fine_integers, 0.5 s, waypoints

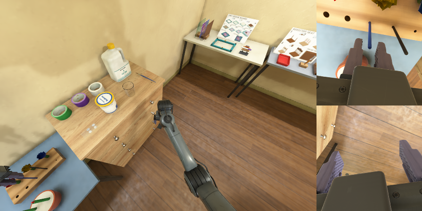R 545 0 905, 0 0 -100, 0 -100 0, 94. L 150 755 913, -2 -2 -100, 88 -48 -1, 24. Base. Camera 230 6 1594, 55 5 -83, 9 -100 0
54526,24,90451,31414,1,5,9400,14954,75495,91291,26975,15972,-381,2354,0,0,0

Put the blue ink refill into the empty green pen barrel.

54526,16,90426,31415,2,7,9400,14980,75503,90938,26983,15980,-149,0,-5,0,3
